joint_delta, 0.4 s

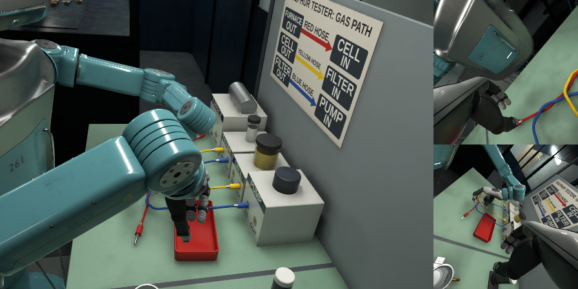R joints 111 51 -74 84 114 -81 -47, 568 -235 252, 15 -2 -99, 16 99 0, 30, tips 15 24 124, 21 69 125, 4 69 125. L joints 90 19 -75 86 117 -96 -95, 431 27 95, 1 -16 -99, 95 30 -4, 28, tips 15 -25 124, 21 -68 125, 4 -68 125. Torso joints 204. Base. Camera 600 -660 656, -1 86 -51, 99 8 11

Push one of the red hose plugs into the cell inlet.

R500500500500500500500501t500500500i500501500m500501500 L494409480404480450400500t500500500i500499500m500499500 B500500500
